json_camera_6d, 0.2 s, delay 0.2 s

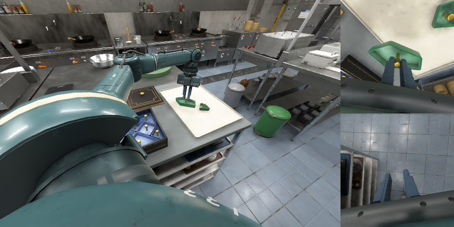R 479 187 223, 32 50 81, 64 51 -57, 25. L 87 -85 648, -8 86 50, 92 26 -30, 12. Base. Head 50 42. Camera 1307, 0 -74 -67
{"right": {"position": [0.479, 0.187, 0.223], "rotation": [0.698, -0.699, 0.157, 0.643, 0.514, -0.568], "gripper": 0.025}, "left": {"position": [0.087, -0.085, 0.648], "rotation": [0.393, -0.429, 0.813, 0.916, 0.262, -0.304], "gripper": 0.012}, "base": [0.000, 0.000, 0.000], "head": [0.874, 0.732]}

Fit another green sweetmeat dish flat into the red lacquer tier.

{"right": {"position": [0.479, 0.187, 0.223], "rotation": [0.697, -0.699, 0.157, 0.643, 0.514, -0.568], "gripper": 0.025}, "left": {"position": [-0.027, -0.114, 0.658], "rotation": [0.635, -0.324, 0.701, 0.758, 0.435, -0.485], "gripper": 0.000}, "base": [0.000, 0.000, 0.000], "head": [0.874, 0.732]}
